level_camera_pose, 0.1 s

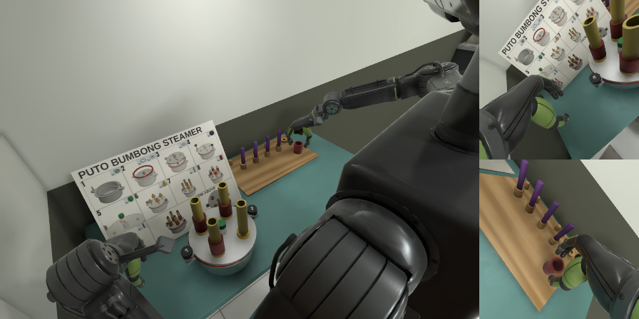R 216 595 848, 0 100 0, -86 1 51, 49, tips 15 15 124, 23 79 125, 7 79 125, -10 40 66, -21 39 60. L -245 497 261, 0 100 0, 35 0 -94, 41, tips 15 -19 124, 23 -75 125, 6 -75 125, -10 -40 66, -22 -39 60. Base. Camera 1470, -4 62 78, 100 6 0
R554649462500600500414501551049t500500500i500500500m500500500r500500500l500500500 L439624315500600500535500406041t500500500i500500500m500500500r500500500l500500500 B500500500

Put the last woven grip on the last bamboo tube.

R554650462500600500414500551049t500501500 Li500501500l500501500
